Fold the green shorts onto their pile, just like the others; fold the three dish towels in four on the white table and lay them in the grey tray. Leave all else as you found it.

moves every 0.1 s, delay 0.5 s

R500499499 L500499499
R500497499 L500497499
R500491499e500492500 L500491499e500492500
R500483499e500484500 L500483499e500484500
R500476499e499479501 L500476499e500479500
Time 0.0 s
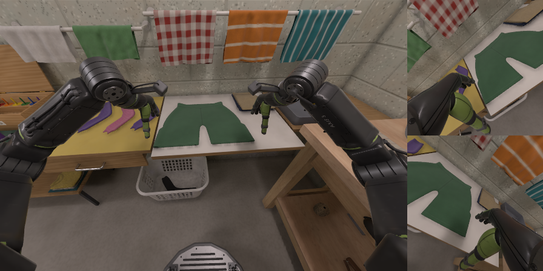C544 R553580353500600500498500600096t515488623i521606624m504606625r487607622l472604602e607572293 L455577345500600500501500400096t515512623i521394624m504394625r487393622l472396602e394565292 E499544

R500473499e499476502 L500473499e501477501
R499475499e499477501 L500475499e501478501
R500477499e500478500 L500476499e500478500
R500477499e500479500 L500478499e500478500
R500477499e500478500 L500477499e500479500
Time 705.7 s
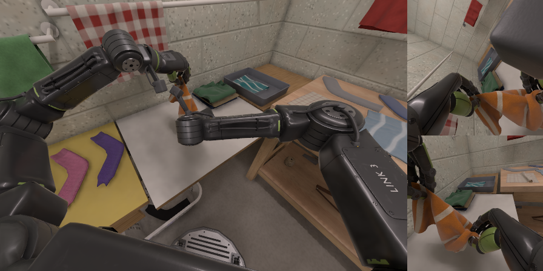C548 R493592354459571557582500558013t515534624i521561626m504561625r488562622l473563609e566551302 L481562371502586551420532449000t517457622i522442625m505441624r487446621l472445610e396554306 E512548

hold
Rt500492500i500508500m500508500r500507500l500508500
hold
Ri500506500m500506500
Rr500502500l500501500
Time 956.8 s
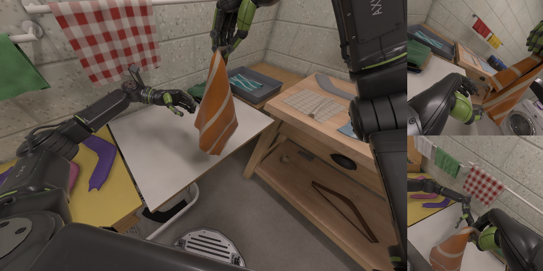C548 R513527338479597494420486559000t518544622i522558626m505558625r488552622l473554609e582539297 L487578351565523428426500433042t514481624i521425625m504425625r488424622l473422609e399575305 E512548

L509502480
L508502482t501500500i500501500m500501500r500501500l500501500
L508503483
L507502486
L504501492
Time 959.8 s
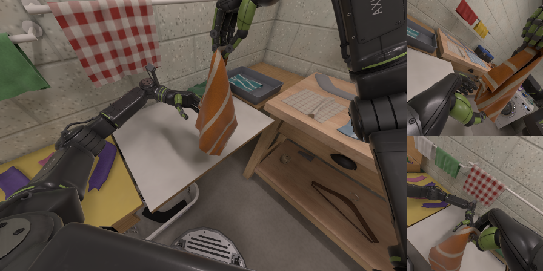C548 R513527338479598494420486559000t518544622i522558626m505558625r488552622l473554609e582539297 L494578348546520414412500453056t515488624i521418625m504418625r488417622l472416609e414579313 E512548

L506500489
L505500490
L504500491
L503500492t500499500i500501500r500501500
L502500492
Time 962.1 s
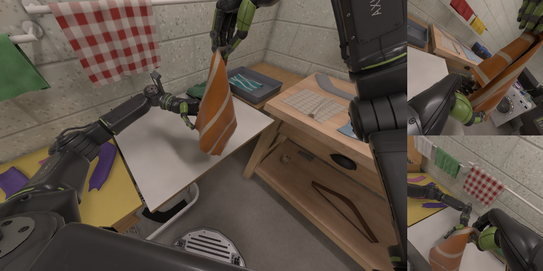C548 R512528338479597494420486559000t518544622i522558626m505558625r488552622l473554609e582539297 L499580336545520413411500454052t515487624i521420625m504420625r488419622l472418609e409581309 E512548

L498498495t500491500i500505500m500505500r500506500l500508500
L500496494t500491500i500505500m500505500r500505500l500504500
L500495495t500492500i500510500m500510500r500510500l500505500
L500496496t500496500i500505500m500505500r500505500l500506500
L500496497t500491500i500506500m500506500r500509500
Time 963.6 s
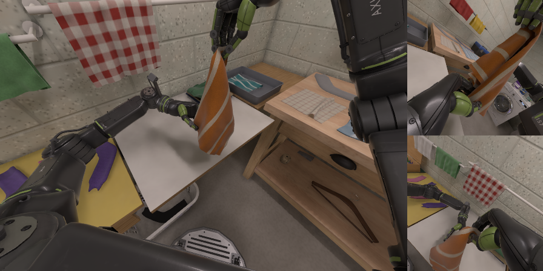C548 R512528338479597494420486559000t518544622i522558626m505558625r488552622l473554609e582539297 L497580333545520413411500454004t515463625i521444626m504445626r488445622l472442610e406582307 E512548

Lt502477492i498511496m500507496
Lt504470487i498516493m501509494
Lm501509495
hold
hold
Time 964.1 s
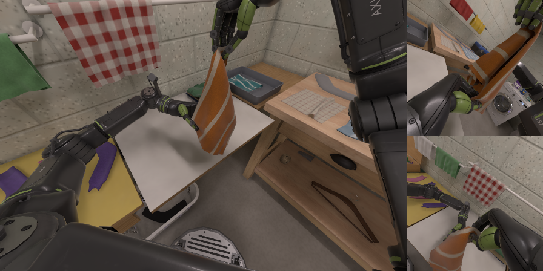C548 R512528338479597494420486559000t518544622i522558626m505558625r488552622l473554609e582539297 L497581333545520413411500454000t514464627i522449626m504450627r488453622l472451609e406582307 E512548

hold
L501499498
hold
hold
hold
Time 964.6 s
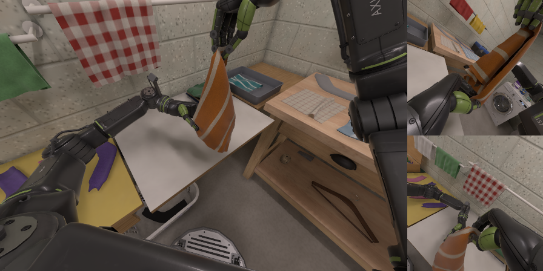C548 R512528338479597494420486559000t518544622i522558626m505558625r488552622l473554609e582539297 L497580333545520413411500454000t512462626i517448626m504450626r488453622l472451609e406582307 E512548

hold
hold
hold
hold
hold
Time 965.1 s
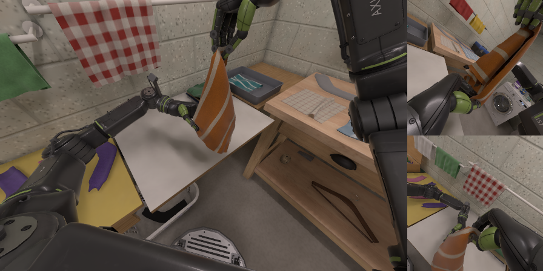C548 R512528338479597494420486559000t518544622i522558626m505558625r488552622l473554609e582539297 L497580333545520413411500454000t512462626i517448626m504450626r488453622l472451609e406582307 E512548

hold
hold
hold
hold
hold
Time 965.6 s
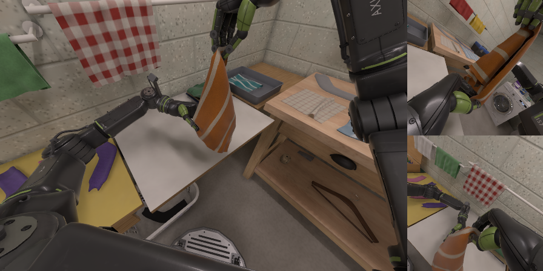C548 R512528338479597494420486559000t518544622i522558626m505558625r488552622l473554609e582539297 L497581333545520413411500454000t512462626i517448626m504450626r488453622l472451609e406582307 E512548

hold
hold
hold
hold
hold
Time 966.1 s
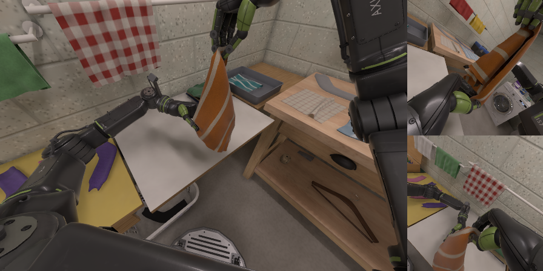C548 R512528338479597494420486559000t518544622i522558626m505558625r488552622l473554609e582539297 L497581333545520413411500454000t512462626i517448626m504450626r488453622l472451609e406582307 E512548

hold
R501499500e495506502 L498498498503498502500
R502500501501501500500e490511505 L495498497505496503500
Re492509504 L493497496507495503500
R501499499 L493497496506495503500
L496497497504497502500
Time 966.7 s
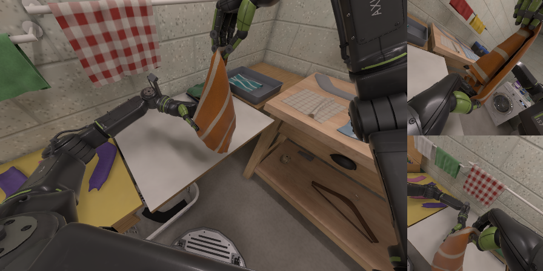C548 R512528338479597494420486559000t518544622i522558626m505558625r488552622l473554609e582539297 L497581333545520413411500454000t512462626i517448626m504450626r488453622l472451609e406582307 E512548

hold
L501499499
hold
hold
hold
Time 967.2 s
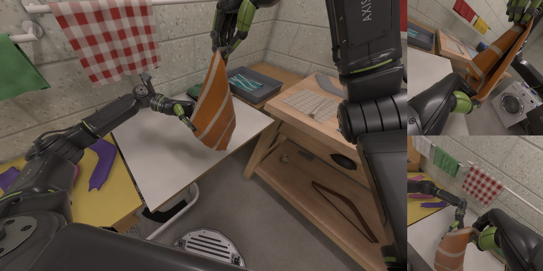C548 R513528339479598495421486559000t518544622i522558626m505558625r488552622l473554609e580542298 L494580332550530419415500448000t512462626i517448626m504450626r488453622l472451609e400579304 E512548

hold
hold
hold
hold
hold
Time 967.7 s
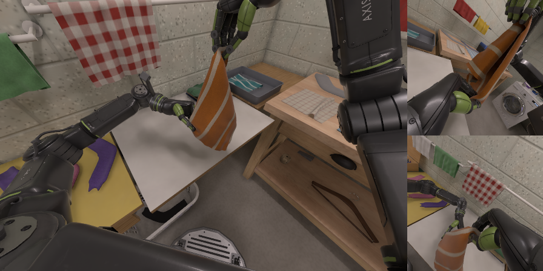C548 R513528339479598495421486559000t518544622i522558626m505558625r488552622l473554609e580542298 L494580332550531419415500448000t512462626i517448626m504450626r488453622l472451609e400579303 E512548

hold
hold
hold
hold
hold
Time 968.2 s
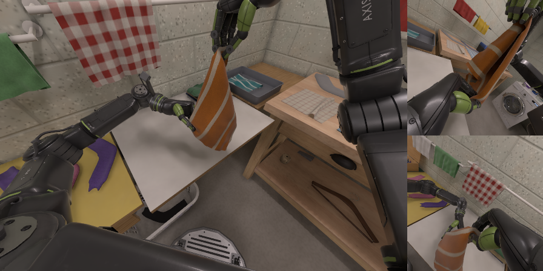C548 R513528339479598495421486559000t518544622i522558626m505558625r488552622l473554609e580542298 L494580332550531419415500448000t512462626i517448626m504450626r488453622l472451609e400579303 E512548

hold
hold
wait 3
R501500500500503500500 L498498498503498502500
R502501501500506500500e507498497 L495497497505496503500
R502501502501507499500 L493496496506494504500
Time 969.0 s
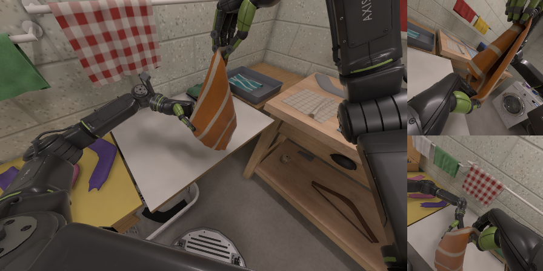C548 R513528339479598495421486559000t518544622i522558626m505558625r488552622l473554609e580542298 L494580332550531419415500448000t512462626i517448626m504450626r488453622l472451609e400579303 E512548

R503501502501506499500e507495497 L493496495507494505500
R503503503501504499500 L492496496507494505500
R503504503501504500500e506497498 L492496496507494505500
R503505504500504500500e508496496 L491496495507494505500
R504504504500503499500e507495496 L491495495508493506500
R504505504501503499500 L491494495508492507500
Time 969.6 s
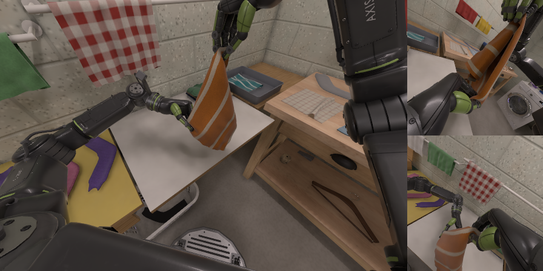C548 R513528340479598497425486564000t518544622i522558626m505558625r488552622l473554609e582541297 L492579332553537424418500443000t512462626i517448626m504450626r488453622l472451609e396576301 E512548

R503505504501503499500 L490493494508492507500
R504507505501504499500 L490494494508493507500
R504508505501504499500 L490494494508492508500
R504509504501503499500 L490493494508492508500
R503510504501503499500 L490492494507492509500
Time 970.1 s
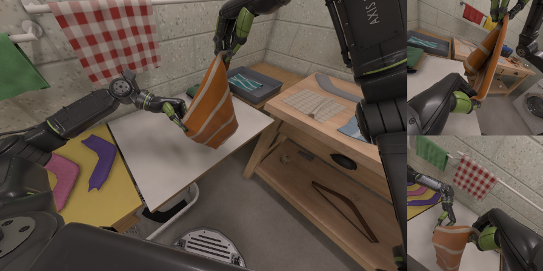C548 R515531342481598499429487570000t518544622i522558626m505558625r488552622l473554609e586539296 L487578331557552436425500434000t512462626i517448626m504450626r488453622l472451609e388570295 E512548

R503511505500503499500 L490491494507491509500
R503512505500502499500 L490492494507491509500
R503512505501502499500 L491492495507492510500
R502512504501503499500 L492491495507492510500
R502513505501503499500 L492491495507492510500
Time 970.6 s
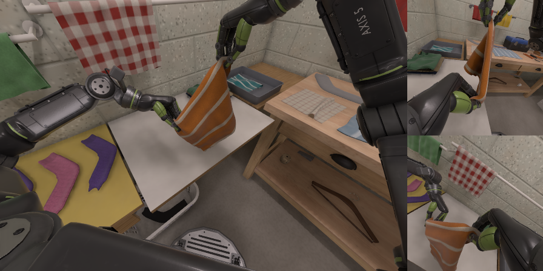C548 R516535346483598501434487574000t518544622i522558626m505558625r488552622l473554609e587541295 L482576329556568454435501424000t512462626i517448626m504450626r488453622l472451609e381562287 E512548

R501514504501503499500 L492492495506491510500
R500514503501502499500 L493492496505491510500
R500515503501502499500 L494492496505492511500
R500515503500502499500 L496493496505492511500
R500514503500502499500 L496493497505492510500e506495512
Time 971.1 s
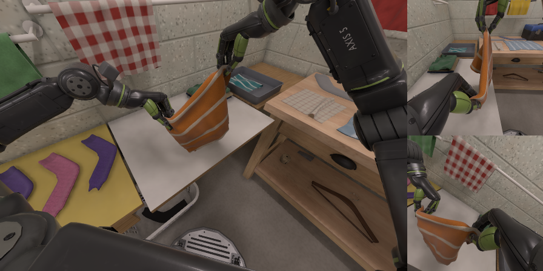C548 R517542349484599503437488576000t517544622i522558626m505558625r488552622l473554609e588545295 L476573327550581470447501415000t512462626i517448626m504450626r488453622l472451609e377557282 E512548

R499513502501502499500 L496493497504492510500e507494514
R498514502501502499500 L496494497504493510500e510495515
R498513502501502499500 L497494498504493510500e511495517
R498512501500502499500 L498495498503493510500e512493518
R498512500500502499500 L499496498502493509500
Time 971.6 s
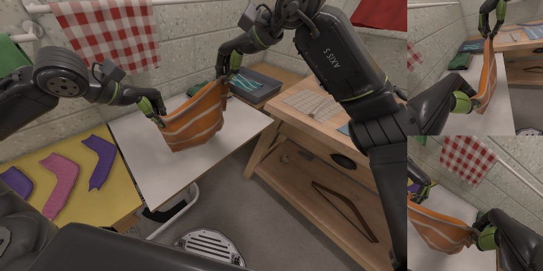C548 R517551352487599505440488579000t517544622i522558626m505558625r488552622l473554609e589549295 L471570326535593488462502407000t512462626i517448626m504450626r488453622l472451609e378554284 E512548

R498511501 L499496498502493509500
R498510501501501499500 L499496499502494509500
R498510500501501499500 L499497499502494508500
R498509500501502499500 L499498499501494507500
R498507500 L499498499501495507500e509491510
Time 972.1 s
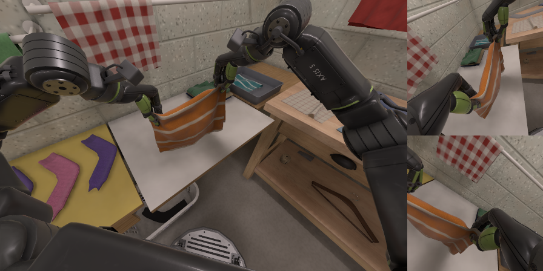C548 R516558354489599506443489581000t517544622i522558626m505558625r488552622l473554609e589552295 L469567326521598498474503404000t512462626i517448626m504450626r488453622l472451609e383551292 E512548

hold
R500500499
L501499498
hold
hold
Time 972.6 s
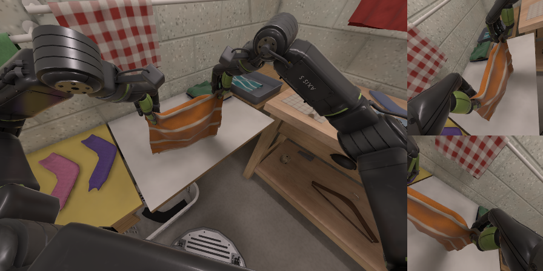C548 R515564355491599507445489583000t517544622i522558626m505558625r488552622l473554609e589555296 L467566326505600503485504401000t512462626i517448626m504450626r488453622l472451609e390548300 E512548

hold
hold
hold
hold
hold
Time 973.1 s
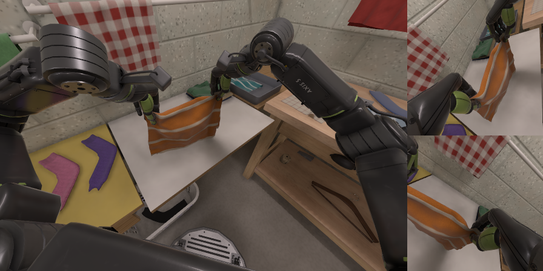C548 R514566355491599507445489583000t517544622i522558626m505558625r488552622l473554609e589556296 L466566326500600503488503401000t512462626i517448626m504450626r488453622l472451609e392546302 E512548

hold
hold
hold
hold
hold
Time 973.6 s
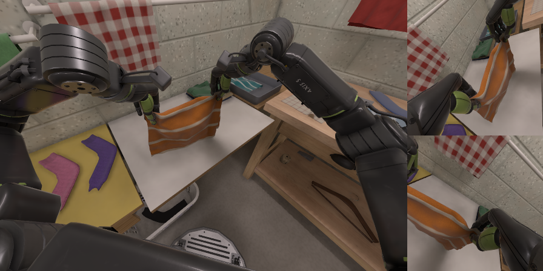C548 R514566355491599507445489583000t517544622i522558626m505558625r488552622l473554609e589556296 L466566326500600503488503401000t512462626i517448626m504450626r488453622l472451609e392546302 E512548

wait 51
R501496498 L501496499
R501489498e498493501 L501489499e500491500
R501481499e497485501 L501481499e501483501
R501474499500500500500e498477501 L501474499e501477501
R501473499e499474501 L501473498e501476501
R501474498e499475501 L501474498e500476500
R501477498e499478500 L501476498e500477500
R501477498e499478500 L500477499e500478500
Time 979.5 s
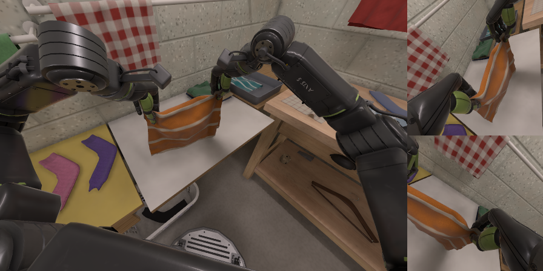C548 R514565355491599507445489583000t517544622i522558626m505558625r488552622l473554609e588555296 L466566326500600503488503401000t512462626i517448626m504450626r488453622l472451609e392544302 E512548

R501481499e500480500 L501481499e499480499
R501489499e500487500 L501488499e499486499
hold
hold
hold
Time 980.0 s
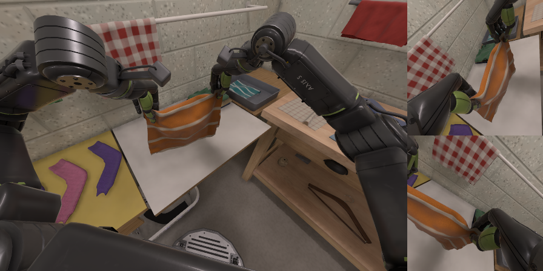C548 R514564355491599507445490583000t517544622i522558626m505558625r488552622l473554609e588555296 L466564326500600503488503401000t512462626i517448626m504450626r488453622l472451609e392545302 E512548

hold
hold
R497498507500502500500 L496499507500498500500
R493499516501504500500 L491500516501496500500
R489501521501505501500e486491506 L487501521501496500500
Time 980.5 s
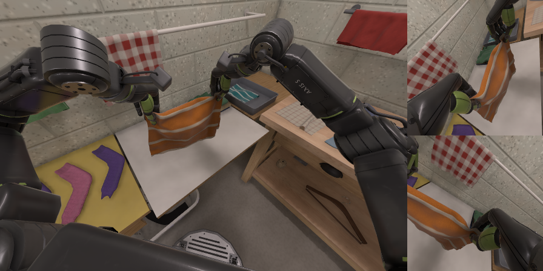C548 R514567355492599507445490583000t517544622i522558626m505558625r488552622l473554609e588557295 L466566326500600503488503401000t512462626i517448626m504450626r488453622l472451609e391546301 E512548

R489502523501505501500e486489506 L487501523501496500500
R489502524502505501500e483491506 L487502524501495500500
R489503525502505501500 L487504525502495500500
R488505526502505501500 L486504526503495500500
R488506527502505501500 L485506527502495500500
